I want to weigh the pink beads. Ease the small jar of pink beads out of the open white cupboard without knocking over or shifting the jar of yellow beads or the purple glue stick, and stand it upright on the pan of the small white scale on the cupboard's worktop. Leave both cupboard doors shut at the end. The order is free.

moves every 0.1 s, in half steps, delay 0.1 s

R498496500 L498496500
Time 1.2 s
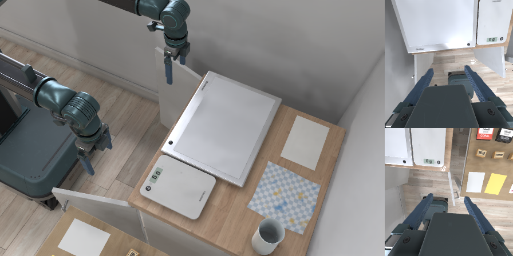C558 R444746370500600500456501410080e422682383 L495745450500600500456500410080e473682461

R495496507500500498500 L496496502497500494500
R492496517498500496500 L495494505492500485500
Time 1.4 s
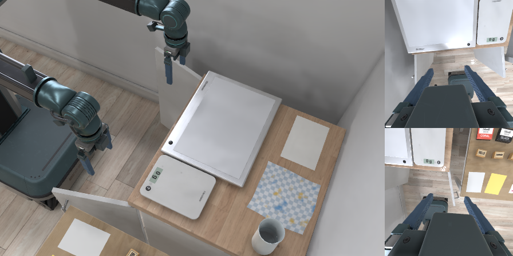C558 R444746371501600500456501410080e421682384 L496745450501600499456500410080e472682462

R487496528497498492500 L489492507489500477500
R484494534495498491500 L487486508486500469500
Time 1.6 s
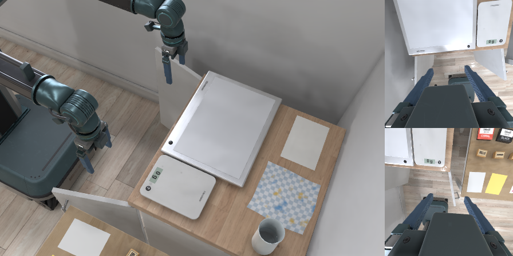C558 R443746373503600499456501410080e419682387 L495745451509599495456500410080e467682465

R483494538495498491500 L487480506484500466500
R481494545495498489500 L487474508481500464500
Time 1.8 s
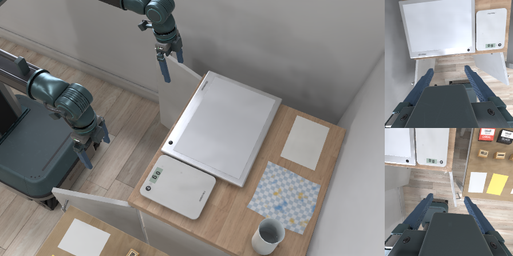C558 R441745377506600497457500410080e415682391 L493744451521597490456500410080e458682469

R480494547495498489500 L489470507481500464500
R478492549494496487500 L487464508483500464500
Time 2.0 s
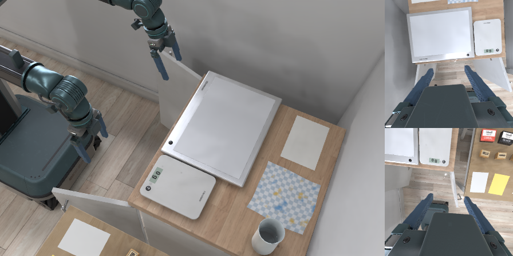C558 R439745382511599495457500409080e410683397 L492741452533593484456500410080e449683473

R480492549494496487500 L485458508484500466500
R480492549494498487500 L485452510482500466500
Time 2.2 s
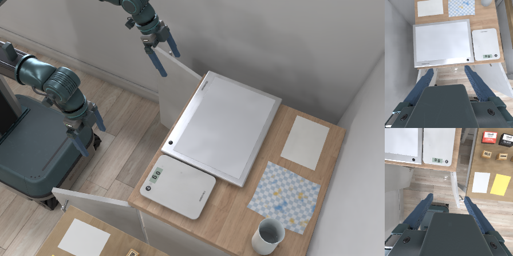C558 R437745387515599494459500409080e405682403 L491737453544587478456500410080e441682477

R481492545497498488500 L487448512481500464500
R483492540497498490500 L487444512483500464500
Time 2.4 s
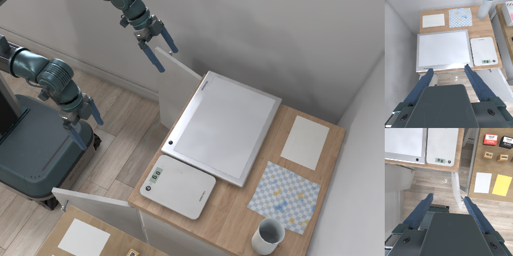C558 R435744392520598492460501409080e400683408 L490733454555579473456500410080e433683482

R486492532497498490500 L487446510486500467500
R487492528497498492500 L489450507487500473500
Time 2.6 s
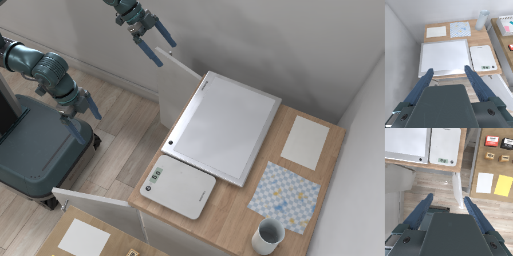C558 R434744395523597491460501408080e397683412 L489727455564571469456500410080e426683485

R490494519497498494500 L491464505490500481500
hold
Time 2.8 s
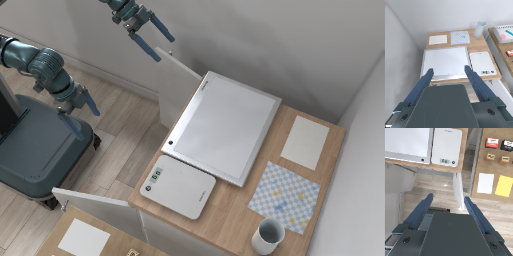C558 R433743398525596490461501408080e394683414 L488724456569564466456500410080e422683487

L498494500
hold
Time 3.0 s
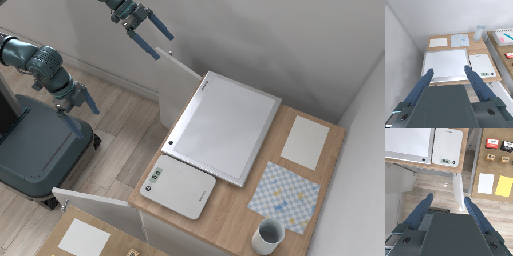C558 R433743398525596490461501408080e394683414 L488723456569564466456500410080e422683488

hold
hold
hold
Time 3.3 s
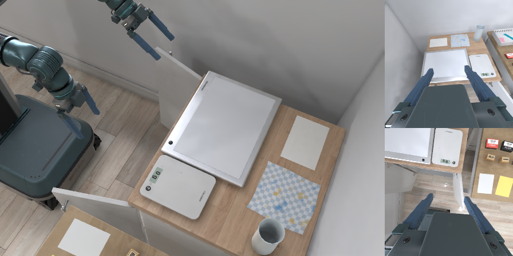C558 R433743398525596490461501408080e394683414 L488723456569564466456500410080e422683488

R496496502 L494496501
hold
hold
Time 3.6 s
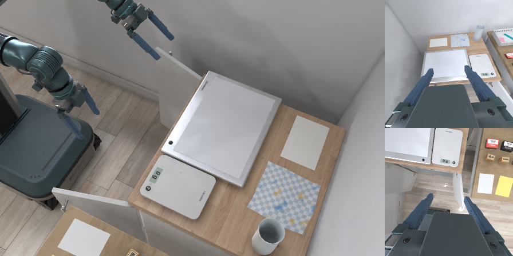C558 R433743398525596490461501408080e394683414 L487723455569564466456500410080e422683488

hold
R498498500
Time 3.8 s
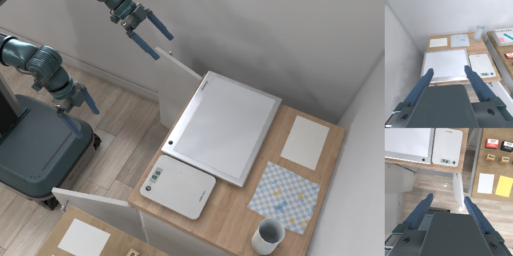C558 R433743398525596490461501408080e394683414 L487723455569564466456500410080e422683488

R496500500 L498500502
R496506500 L498504502
R498514500e500516500 L498514502e500516500
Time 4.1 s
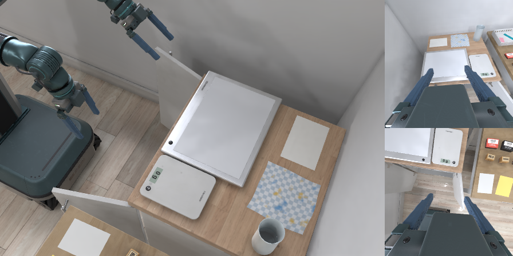C558 R433743398525596490461501408080e394683414 L487723456569564466456500410080e422683488

R498522500e502526500 L498522500e500526498
R498532502e500534500 L498532500e500534498
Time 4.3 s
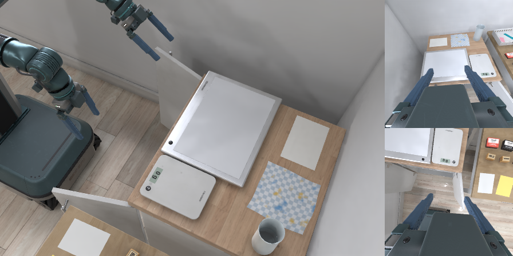C558 R433745398525596490461501408080e394686414 L487725456569564466456500410080e422686488

R498540502e500542500 L498538500e500542500
R498546502e504546500 L498546500e502546498
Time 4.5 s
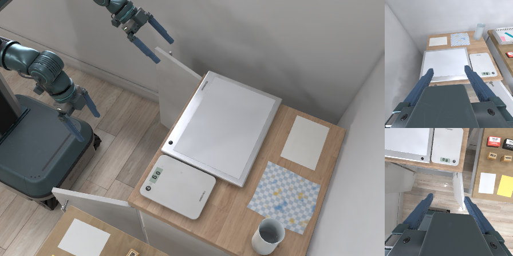C558 R433749398525596490461501408080e394690414 L487729456569564466456500410080e422690488

R498552500e506546497 L498552502e504546498
R498558500e508546497 L496556502e506546497
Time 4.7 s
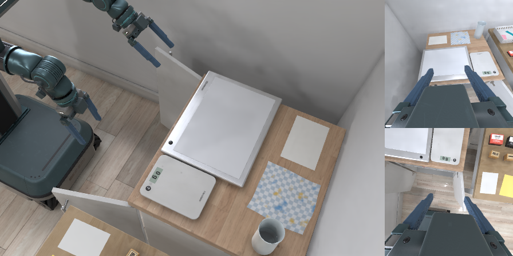C558 R433754398525596490461501408080e394695414 L487734455569564466456500410080e422695488

R498556500e506546497 L496554500e504546498
R498554500e502546500 L498550500e502546498
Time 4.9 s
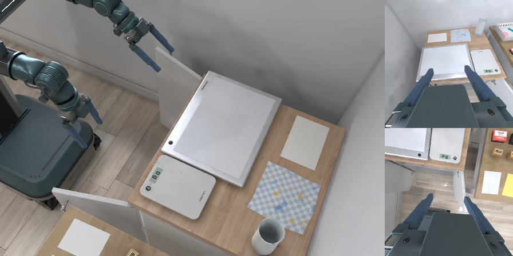C558 R433760398524597490461501408080e395700414 L487740456568565466456500410080e422700487

R496556500e502546500 L498550500e502546498
R498554500e502546500 L498550502e502546500
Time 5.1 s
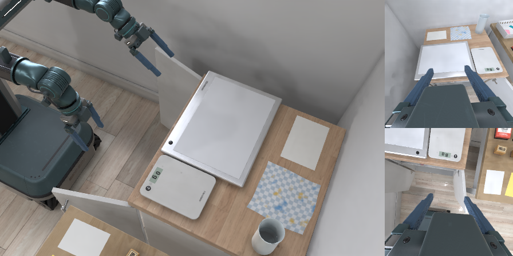C558 R433765398524597490461501408080e394705414 L487745456568565466456500410080e422705487

R498554500e502546500 L498550500e500546500
R498554502e502546500 L498548500e500546500
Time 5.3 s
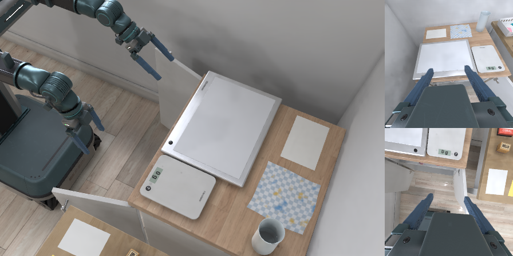C558 R433770398524597490461501408080e394710414 L487750456568565467456500410080e422710487

R498554502e502546500 L498548500e500546498
R498554500e502546500 L498550502e500546500
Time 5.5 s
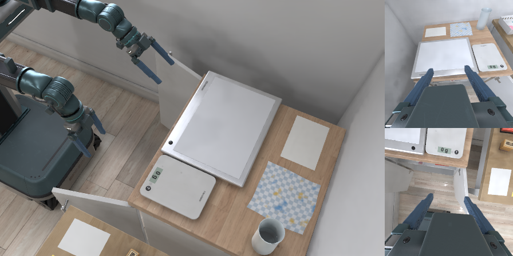C558 R433775398524597490461501408080e394715414 L487755456568565466456500410080e422715487

R498556500e504546498 L498550502e502546500
R498556500e502546500 L498550500e502546498
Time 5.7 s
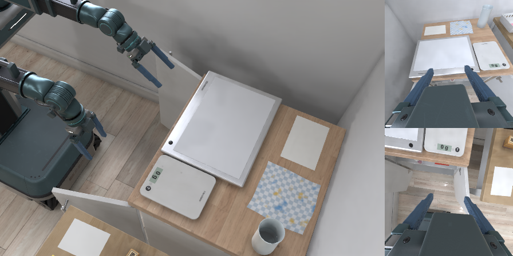C558 R433779398524597490461501408080e394720414 L487760456568565467456500410080e422720487

R498556502e502546500 L498550500e500546498
R498554500e502546500 L498550500e500546498
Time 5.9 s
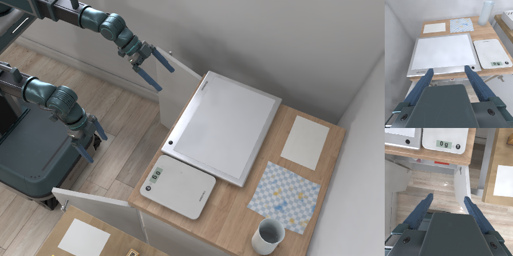C558 R433785398524597491461501408080e394725414 L487765456568565467456500410080e422725487

R498554500e502546500 L498548500e500546500
R498554500e502546500 L498548500e500546500
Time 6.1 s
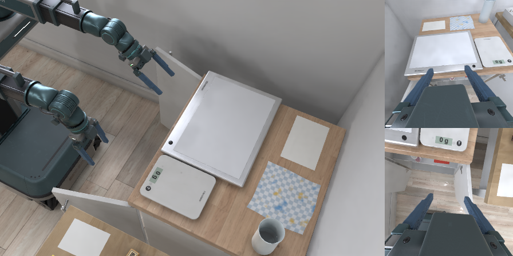C558 R433790398524597490461501408080e394730414 L487770456568565467456500410080e422730487

R498556500e504546500 L498550500e500546500
R498556500e504546500 L498550502e502546498
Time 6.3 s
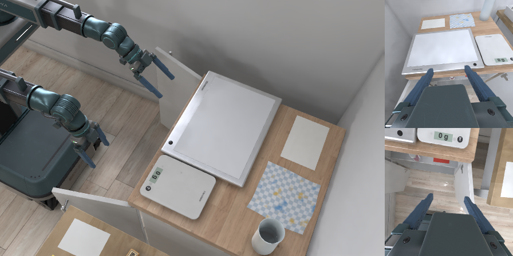C558 R433794398524597490461501408080e394735414 L487775456568565466456500410080e422735487

R500556500e504546500 L498550502e502546500
R498554502e502546500 L498548500e500546500
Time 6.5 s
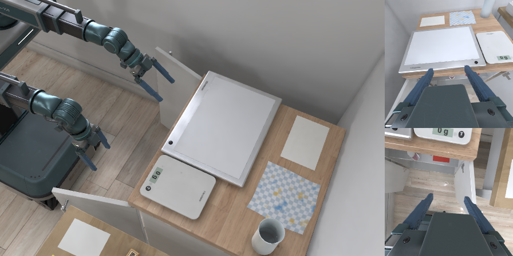C558 R433800398524597491461501408080e395740414 L487780456568565467456500410080e422740487

R498554502e502546500 L498548500e500546498
R498554500e502546500 L498550500e502546498
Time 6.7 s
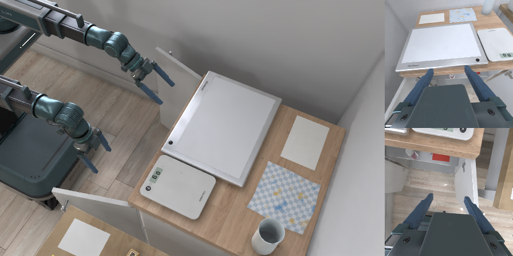C558 R433805398524597490461501408080e394745414 L487785456568565466456500410080e422745487

R500554500e504546498 L498550500e502546500
R498552500e502546500 L498546500e500546500
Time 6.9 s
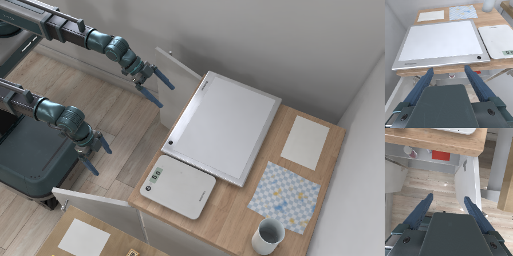C558 R433809398524597490461501408080e394750414 L487790456568565467456500410080e422750487

R498546500e496546500 L498540500e496546500
R498536500e496540502 L498530502e496540502
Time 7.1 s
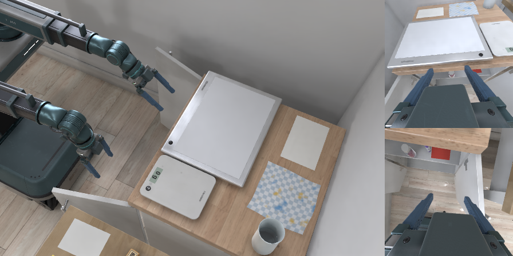C558 R433814398524597490461501408080e394755414 L487795456568565466456500410080e422755488

R498522500e498526500 L498520502e498526500
R498508500e500512500 L498508500e500512500
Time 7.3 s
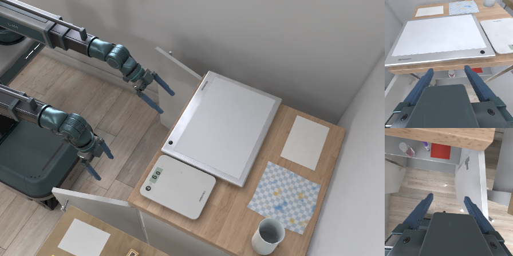C558 R433818398525596490461501408080e394758414 L487798456569564466456500410080e422758488

hold
hold
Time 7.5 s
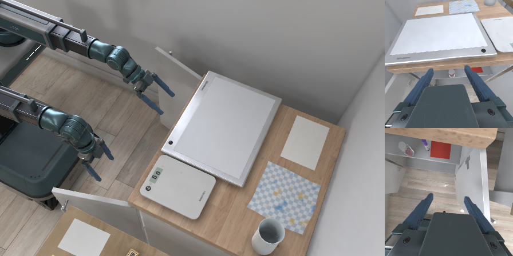C558 R432819398525596490461501408080e393759414 L487799456569564466456500410080e422759488

hold
R500498502
R500502502 L500502502
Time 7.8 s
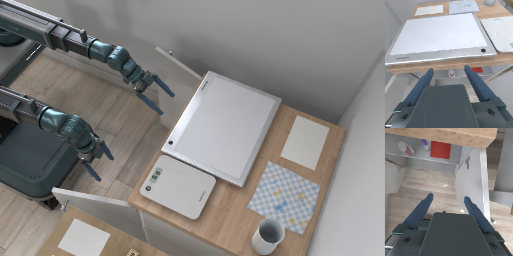C558 R432819398525596490461501408080e394758414 L487799456569564466456500410080e422758488

R498510500e500512500 L498510502e500512500
R498518500e500520500 L498518500e500520500
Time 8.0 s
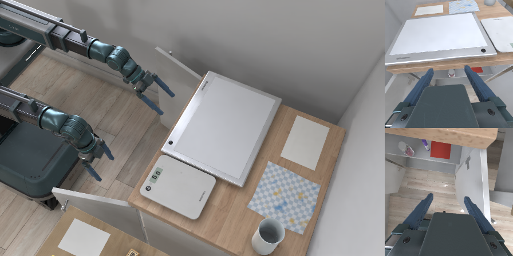C558 R433820398525596490461501408080e394760414 L487800456569564466456500410080e422760488

R498524500e500526500 L498524500e500526498
R498530500e502534500 L498530500e500534500
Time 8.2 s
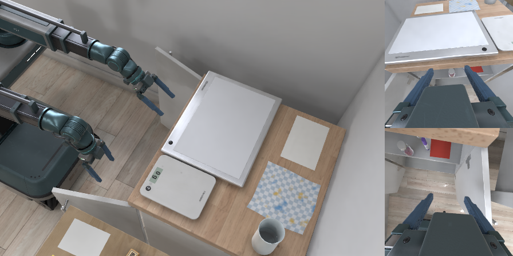C558 R433822398525596490461501408080e394762414 L487802456569564466456500410080e422762488

R498538500e502540500 L498536500e500540500
R500544500e504544500 L498544500e502544498
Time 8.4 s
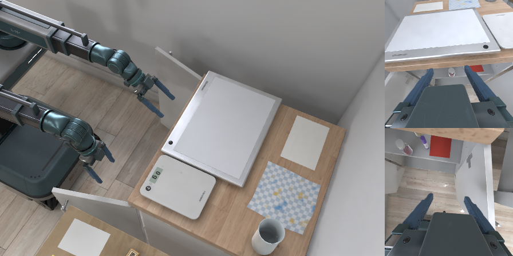C558 R432826398525596490461501408080e394766414 L487806456569564466456500410080e422766488

R500550500e506546499 L498550500e504546498
R498556502e508546497 L498556502e506546497
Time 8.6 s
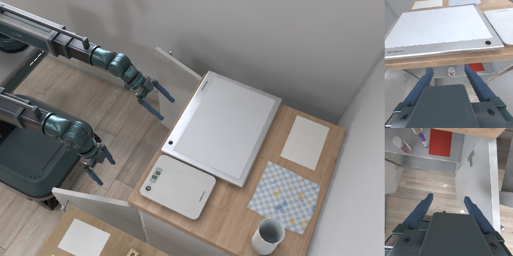C558 R433831398525596490461501408080e394771414 L487811456569564466456500410080e422771488

R498558502e506546497 L498556502e506546497
R498556500e504546498 L500552500e504546498
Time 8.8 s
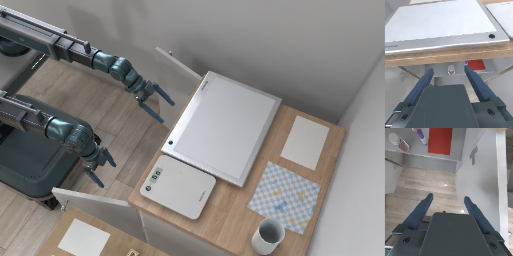C558 R433836398524597490461501408080e394776414 L487816456568565466456500410080e422776487

R498554500e502546500 L500548500e502546498
R498556500e502546500 L498550500e500546498
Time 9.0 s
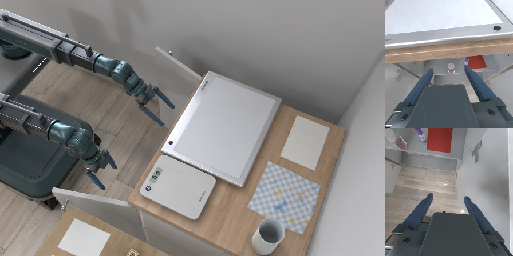C558 R433841398524597491461501408080e394781414 L487821456568565467456500410080e422781487

R498554500e502546500 L498550502e500546500
R498554500e502546500 L498548500e500546500
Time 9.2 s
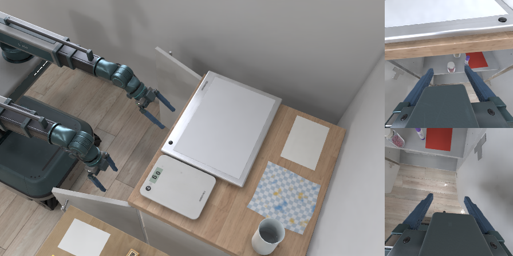C558 R433846398524597491461501408080e394786414 L487827456568565467456500410080e422786487

R498554500e502546500 L498548500e500546500
R500554500e502546500 L498548500e500546498
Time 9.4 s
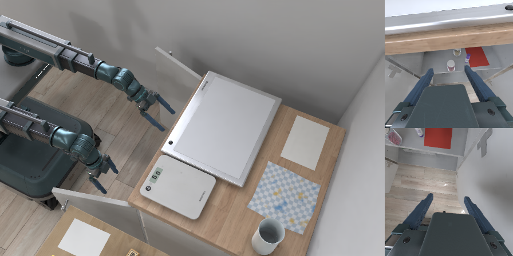C558 R432851398524597490461501408080e394791414 L487831456568565466456500410080e422791487

R500554500e504546500 L498550500e502546498
R498554500e502546500 L498550500e502546498
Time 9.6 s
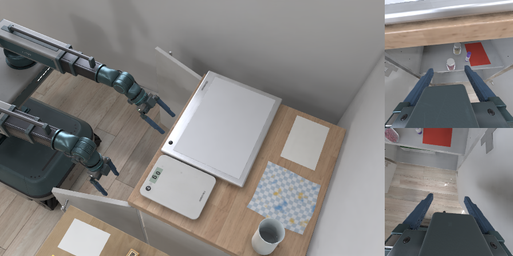C558 R433856398524597490461501408080e394796414 L487836456568565466456500410080e422796487

R498556502e502546500 L498550500e502546498
R498556502e504546500 L500550500e502546500
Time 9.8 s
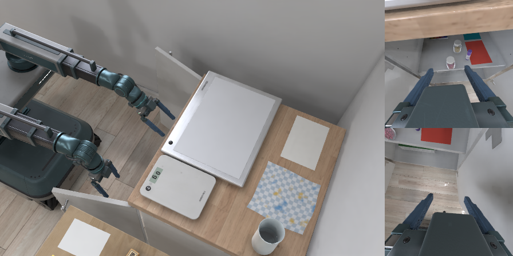C558 R432861398524597490461501408080e394801414 L487841456568565467456500410080e422801487

R500554500e502546500 L500548500e502546500
R500554500e502546500 L498548502e500546500
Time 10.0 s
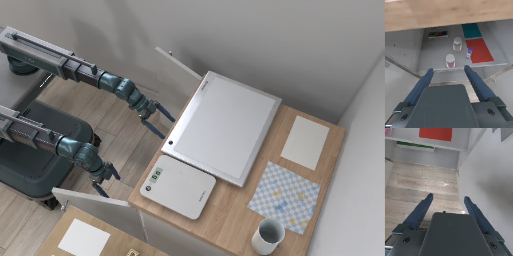C558 R432866398524597491461501408080e394806414 L487846455568565467456500410080e422806487

R498554500e502546500 L498548502e500546500
R498554500e502546500 L498550500e502546500
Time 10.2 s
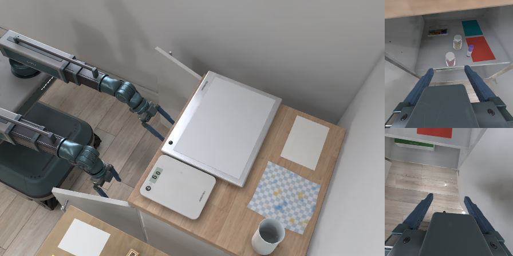C558 R433871398524597490461501408080e394811414 L487851456568565466456500410080e422811488

R498554500e502546498 L500550500e502546498
R500554500e502546500 L498550500e502546498
